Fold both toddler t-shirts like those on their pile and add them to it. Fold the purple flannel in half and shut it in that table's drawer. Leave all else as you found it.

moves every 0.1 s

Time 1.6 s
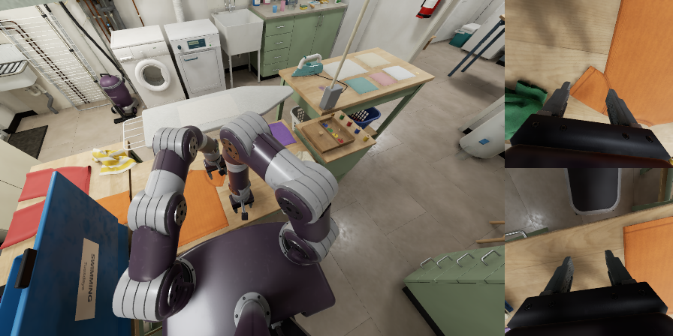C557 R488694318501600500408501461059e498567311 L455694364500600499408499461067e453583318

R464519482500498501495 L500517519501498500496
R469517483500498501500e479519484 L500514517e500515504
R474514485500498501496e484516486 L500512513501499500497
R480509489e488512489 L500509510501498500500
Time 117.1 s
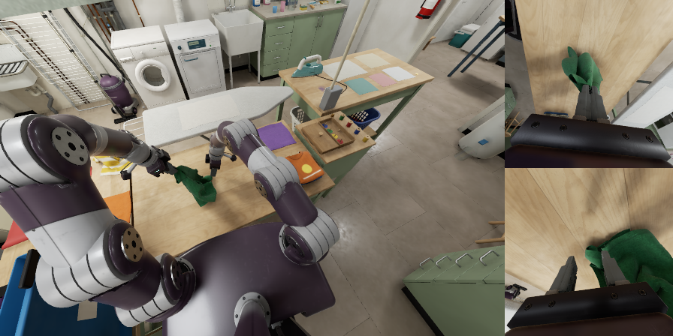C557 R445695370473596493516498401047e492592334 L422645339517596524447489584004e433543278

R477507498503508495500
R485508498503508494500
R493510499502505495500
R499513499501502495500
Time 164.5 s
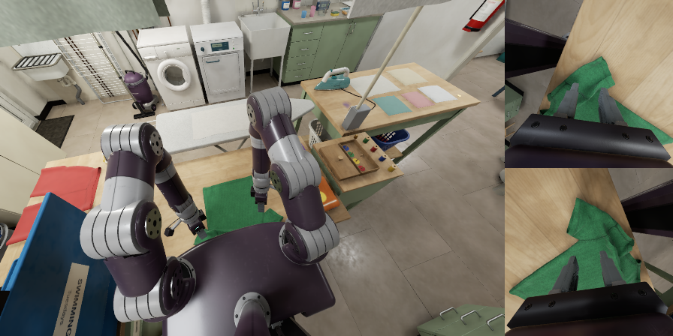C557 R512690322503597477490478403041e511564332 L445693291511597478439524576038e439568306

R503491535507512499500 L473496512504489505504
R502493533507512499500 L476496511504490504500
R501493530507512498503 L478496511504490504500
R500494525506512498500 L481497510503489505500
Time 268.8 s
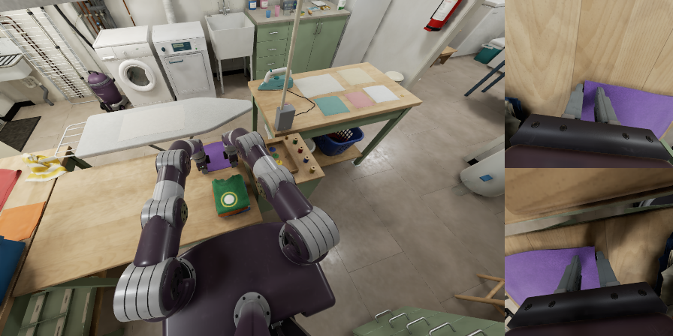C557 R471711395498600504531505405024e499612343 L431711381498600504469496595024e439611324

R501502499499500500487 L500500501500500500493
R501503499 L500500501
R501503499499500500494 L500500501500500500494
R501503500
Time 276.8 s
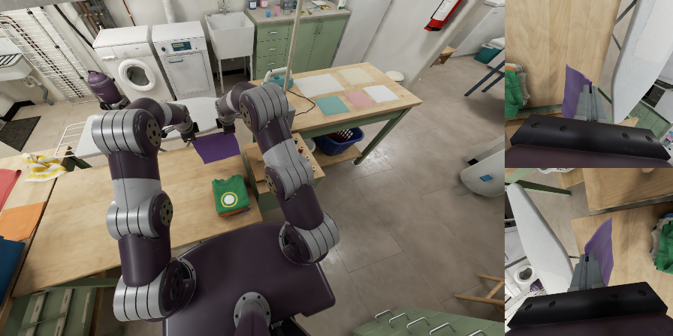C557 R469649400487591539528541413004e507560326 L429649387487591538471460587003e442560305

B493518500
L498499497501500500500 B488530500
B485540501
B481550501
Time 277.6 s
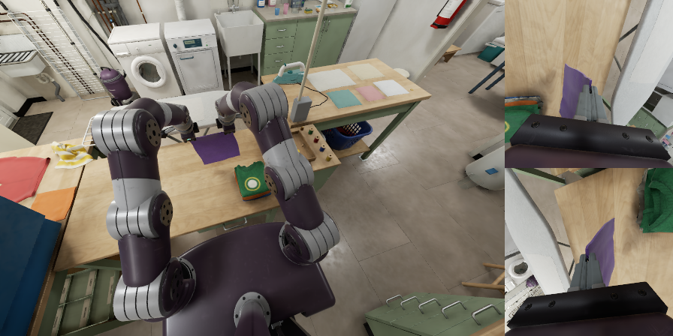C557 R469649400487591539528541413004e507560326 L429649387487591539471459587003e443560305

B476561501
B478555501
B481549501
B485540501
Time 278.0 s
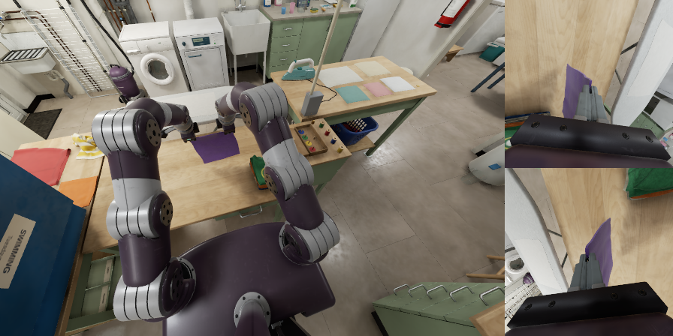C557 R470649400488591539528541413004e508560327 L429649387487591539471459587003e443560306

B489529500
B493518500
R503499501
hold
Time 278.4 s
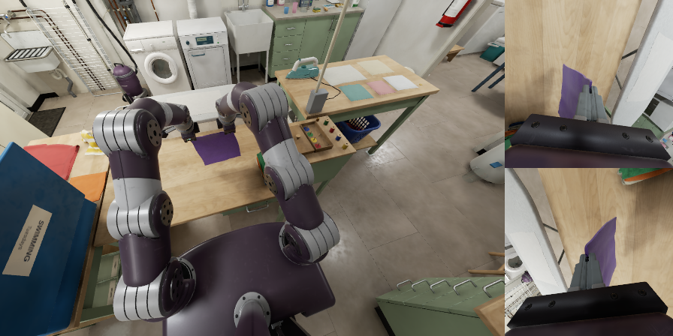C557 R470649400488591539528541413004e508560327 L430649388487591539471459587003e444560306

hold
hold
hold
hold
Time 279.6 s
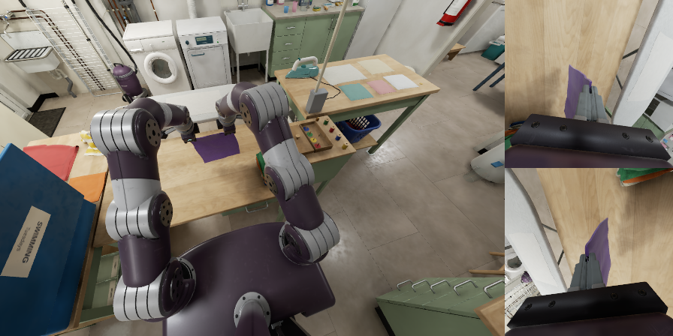C557 R470649398487591538528540413004e507559325 L430649385487591538471460587003e443559304

R507504480 L507503481
R509507476499500499500 L509504477499501500500
R510507475499500499500 L509504475499501499500
R509508475 L509505475
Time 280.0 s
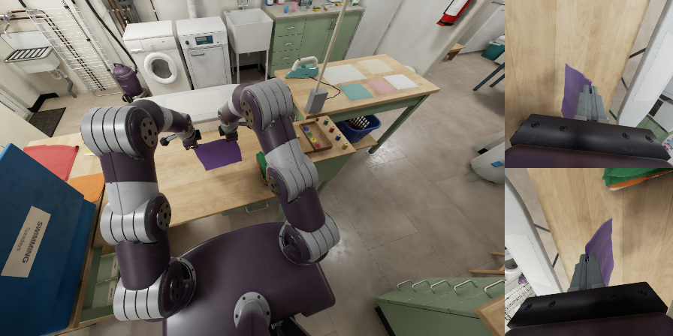C557 R473652390488592537528539412004e508555322 L433651377488592537472461588003e444554301

R508508476498501500500 L509506476499500499500
R507508479 L508508478498500500500
R506508481498500499500 L506508481498500500500
R505510482 L505508483498500500500
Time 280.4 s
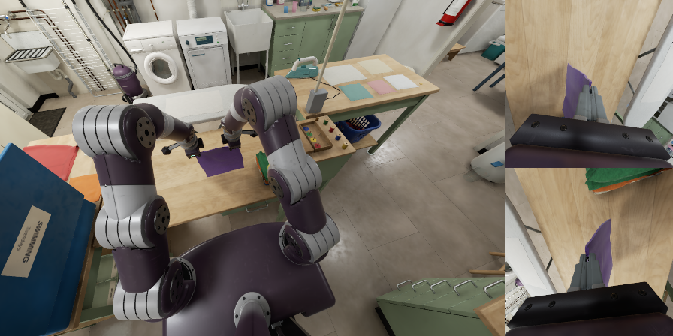C557 R476656381489593535528537411004e509552320 L436654368489593536472463588003e446552298

R505510482499500500500 L505509482498500499500
R505510481498500500500 L505511481
R506510481 L505511481499500500500
R506512481498500499500 L505512481497500500500
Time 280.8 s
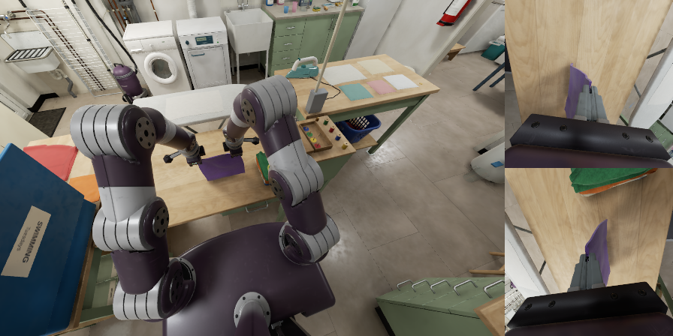C557 R479660374489594533528535411004e509552318 L438659361489594534472465589003e447551297

R506513480497500499500 L506513480496500499500
R506514479496500499500 L507514480497500499500
R507515478496500499500 L507516478497500499500
R506515478497500499500 L507515478496500499500
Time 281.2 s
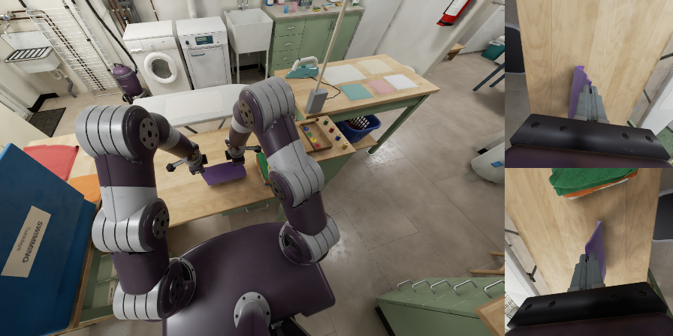C557 R481666366490595528529530409004e508552318 L441665353490595529471469591003e448552298

R506516477496500499500 L507515477496500499500
R506515478496500498500 L506514479497500499500
R507515478496500498500 L506515479496500498500
R507514478497500499500 L506515479496500498500
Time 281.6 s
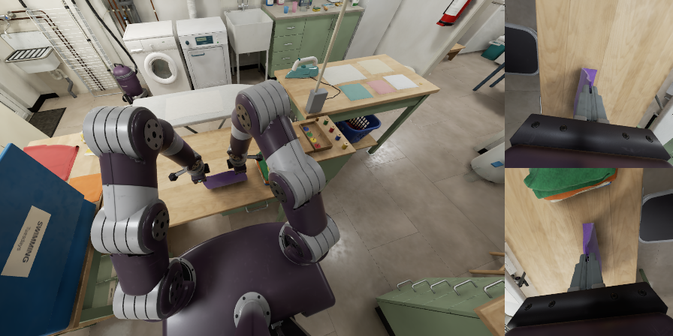C557 R484673358493597524529525408004e506554319 L444671345492597524471475592003e448553299

R507515478497500499500 L506515478497500499500
R507515478497500499500 L507515477497500499500
R507515477496500499500 L508515477497500499500
R508515476496500499500 L507515477496500499500
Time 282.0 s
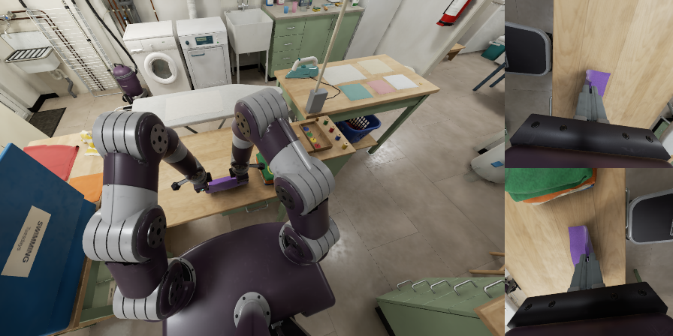C557 R486679349494598520529521407004e505558317 L446677337494598520470479593003e450556299

R508515477496500499500 L507515477496500499500
R507514478497500499500 L507514478497500499500
R506512479497500499500 L506512480497500499500
R505510482497499499500 L504510482496500499500
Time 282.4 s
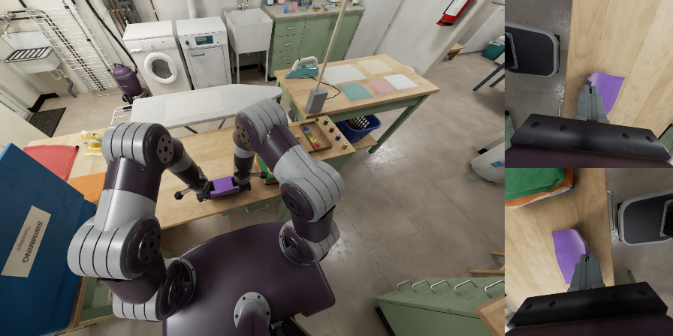C557 R489685341495599516530516406004e506562314 L449683329495599516470483594003e451560297

R505509485496500499500 L503509485496500499500
R504507490496500499500 L503507489497500499500
R502504493496500499500 L502504493497500499500
R501502496 L501501495
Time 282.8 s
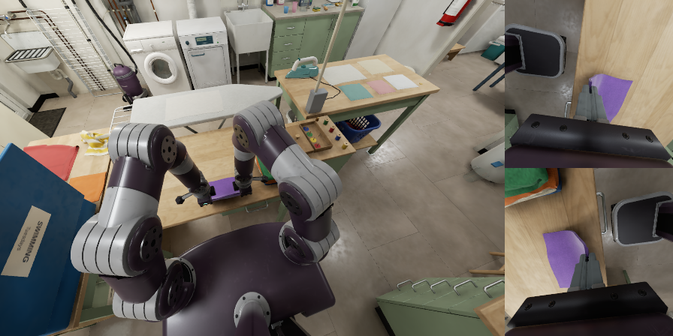C557 R490688337497599511530511405004e504563316 L450686324496599511470488595003e451562300

hold
hold
L501500498
hold
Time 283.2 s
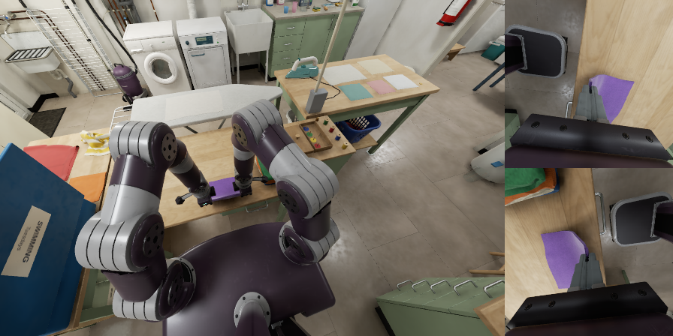C557 R491688336497599510530511405004e503563317 L450686324496599510470489595003e451561300

hold
hold
hold
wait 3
R500499501499500500500 L499500501499501500500
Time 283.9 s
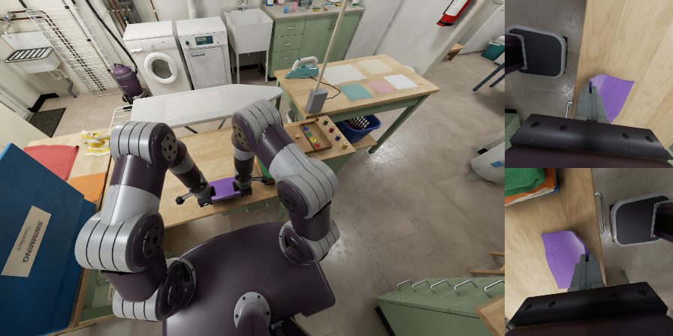C557 R491688336497599510530511405004e503563317 L450686324496599510470489595003e452562300

R500499503498501499500 L499500504498501499500
R499500505 L499500507497501499500
R499501507498501499500 L498501509
R499501508498501500500 L498502509498501500500
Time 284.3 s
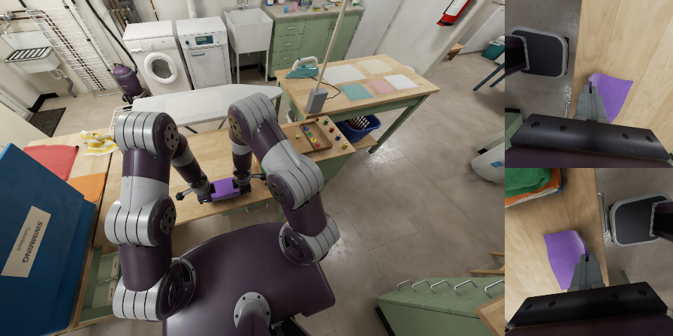C557 R490688339498600507529508405004e501563321 L450687327497600507471492595003e451561306

R500501507498501500500 L498500510
R500501508 L499500511498501499500
R500501510498501499500 L499501512
R499501512e502505507 L499502514497501498500e495507506
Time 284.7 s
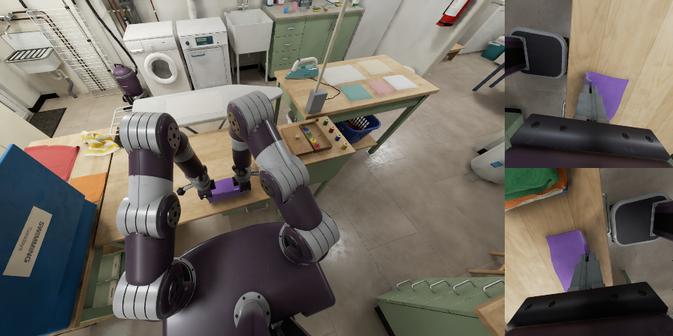C557 R490691343499600506528506404004e500565326 L449689332498600505472494596003e450565309

R497501514497501499500 L498502516497502499500
R498503510495501499500 L499503514497502499500
R497501511495502500500 L498502514497501499500
R498504510495502500500 L498505513497501499500
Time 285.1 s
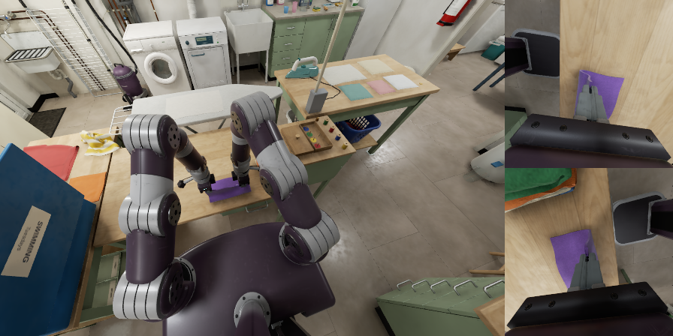C557 R489690348500600500526500403004e501566329 L448689339500600500474500596003e448567311

R498505511495501499500 L498506514497501499500
R499505511496501499500 L499506513496502499500
R499506510496501499500 L499507513496502499500
R499507510496501499500 L498508514497501499500
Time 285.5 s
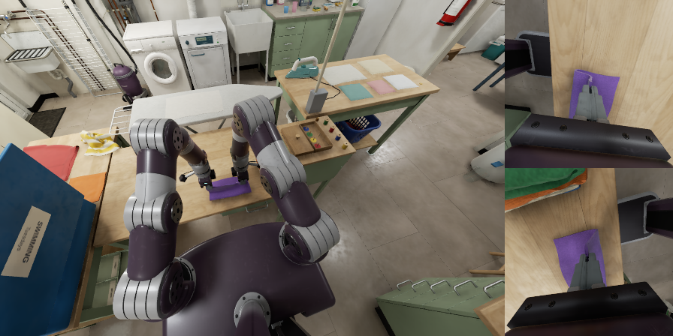C557 R488693353501600493525493403004e502571332 L447692345501600495476505597003e447572314

R499508511495502499500 L498509514497501499500
R499509512494502499500 L498510515496501499500
R499510512494501499500 L498511516495501499500
R498512512494501498500 L498512517496501499500
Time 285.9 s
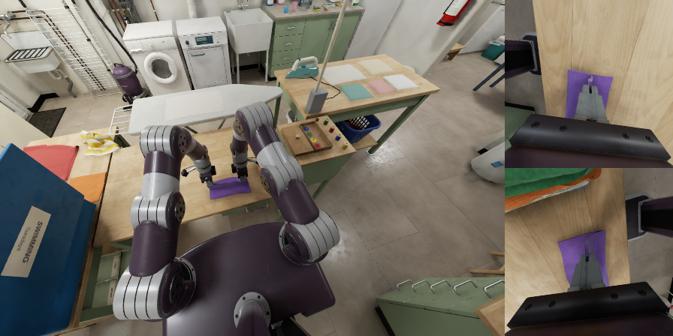C557 R487697358503599485522485404004e502578337 L446697352503599488477512597003e446581318

R498512512494502498500 L498513516496502499500
R499511511494502499500 L498513514496502499500
R499511510494501499500 L498512512496501499500
R499510508495501499500 L498511510497501500500
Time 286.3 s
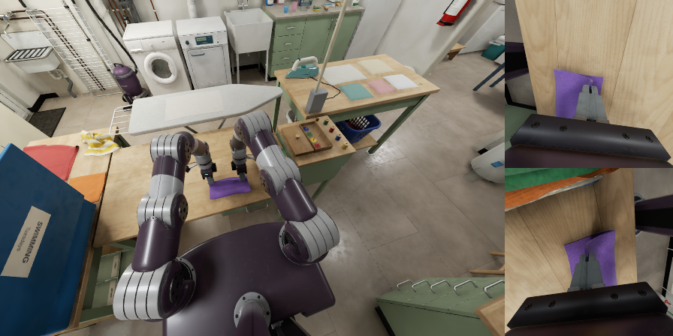C557 R486703363505597476520475405004e502588341 L445702358504598482479518596003e445592322

R499509507497501499500 L499510509497501500500
R499508506497501500500 L499509508497501500500
R499508505497501500500 L499508506498500499500
R500506503496500500500 L499506504498500499500
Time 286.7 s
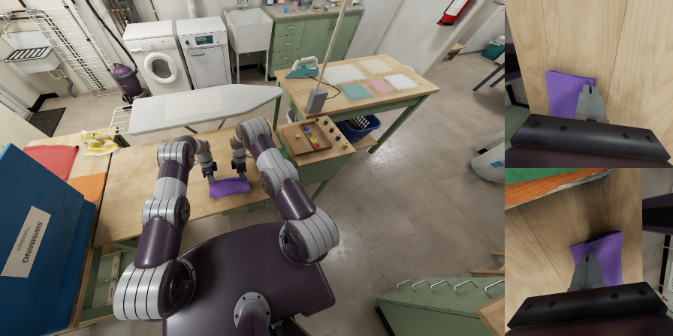C557 R486706366505596471519471406004e503596343 L444706361504597478480522596003e445601323

R500503502497500499500
L500500500499501500500
hold
hold
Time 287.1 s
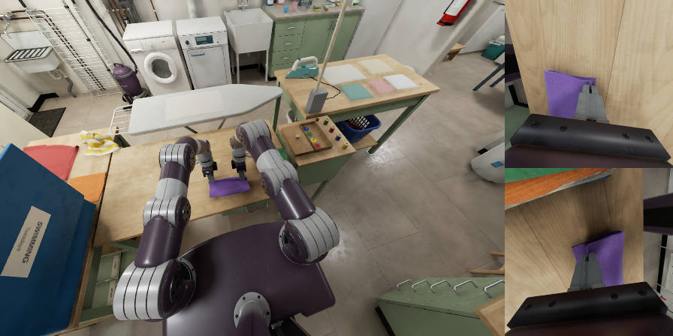C557 R486707366506595470518469407004e503599344 L444707361504597477481524595003e445604324

hold
hold
R500500498500500500514 L500500499501500500515
R501500498501500500524 L500500498502500500524
L500500498502500500500
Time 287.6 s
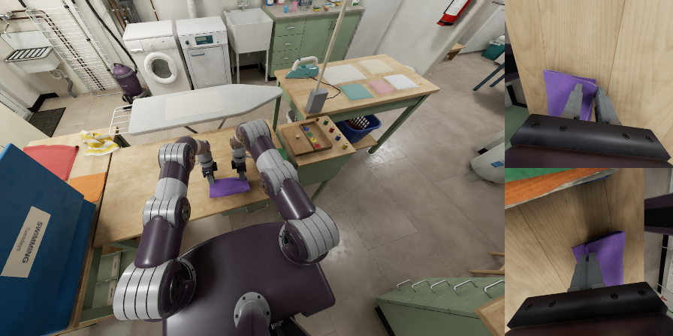C557 R486707366506595471519470406004e503599344 L444707361504598478481522596027e445603323

R501499498502500501500 L499499498503500501500
R499499501503500501500 L499499500503500501500
R498498505504500501500 L499498503504500501500
R497498509505500501500 L498498506504500501500
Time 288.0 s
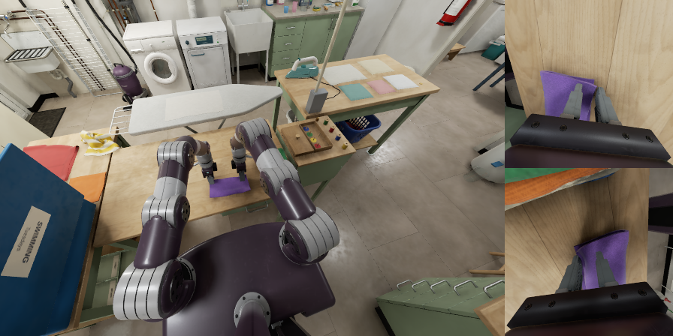C557 R486707368505597475519474405028e503597343 L444707362503598483481517597027e445601323

R497498511506500501500 L498498507504500501500
R497498511506500501500 L498498507504500500500
R497497509506500501500 L498496505504500500506
R498495505506500501506 L498493502504500501500
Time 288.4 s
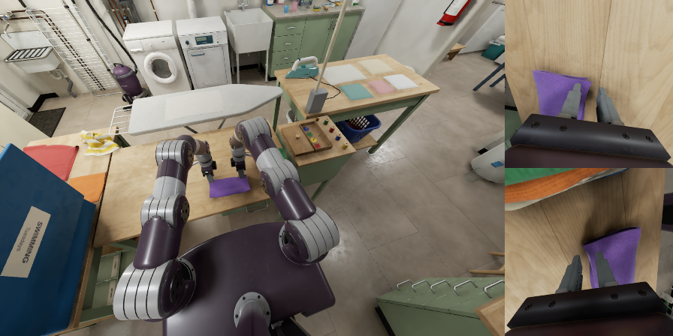C557 R484706372503598483519483403028e503596343 L443706365502599488481512597033e444600323

R499491501506500501505 L498490499504500501500
R500486501507500501500 L498487498504500501500
R500482501507500501500 L497483499504500501500
R500480500506500501500 L497481499504500501500
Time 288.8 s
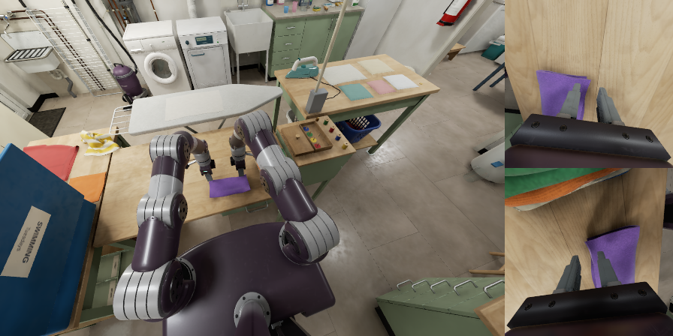C557 R484701373501600492520492402033e503588341 L442701365501600494481506598033e444593322

R500480499506500501503 L496480499504500501506
R501480498507499501500 L494480501505498501500
R501479496509497502503 L493479503505497501504
R502477494509496502500 L491477505505496501500
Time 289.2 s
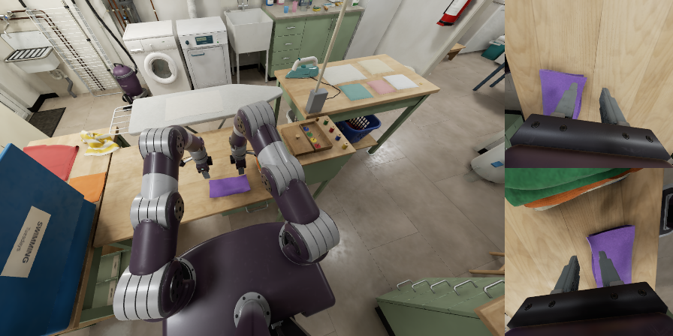C557 R484692372499600504522504403037e503578337 L439692366499600501478499598043e443584319

R503476492509496502500 L490476507506496501503
R504478492509496502500 L490478508506496502500
R504480492509496502500 L490480508506496502504
R503484493509497502500 L492484506506496501500
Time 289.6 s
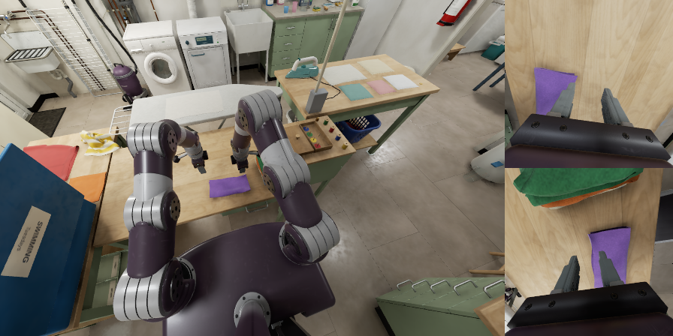C557 R486683370495598517527518405037e505567331 L435684370497599510472490595050e442577316

R501489494509497502506 L495489504505497501500
L498494502503498501500
R499498498502499500497
hold
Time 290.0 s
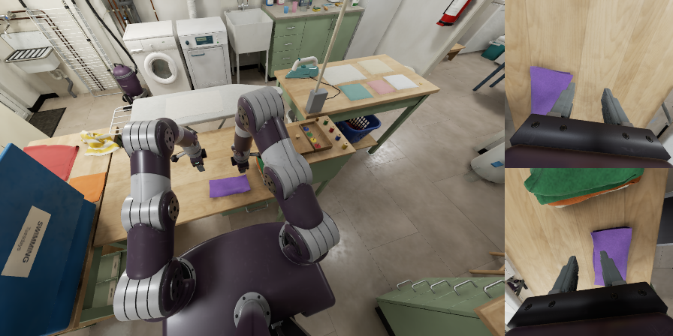C557 R486682369493597523529524407040e506563329 L434682371496599514470486594050e441574315

hold
hold
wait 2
B499500500
B493499500
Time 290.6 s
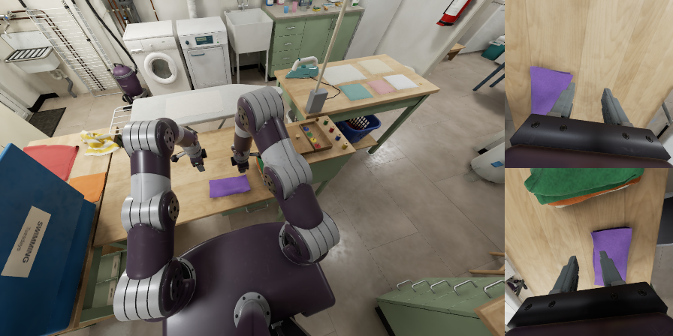C557 R486682369493597523529524407040e506563328 L434682371496599513470486594050e442574315

B480498500
B466497500
B453495499
B443494499
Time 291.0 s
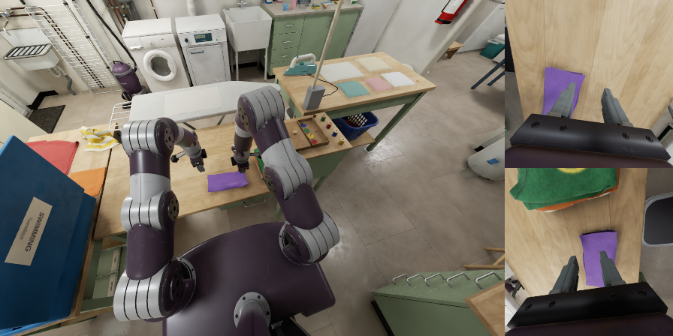C558 R486682368493597523529524407040e507562326 L435682369496599513470486594050e443573313

R502500496 B438494499
B437494500
B439494500
B446494499
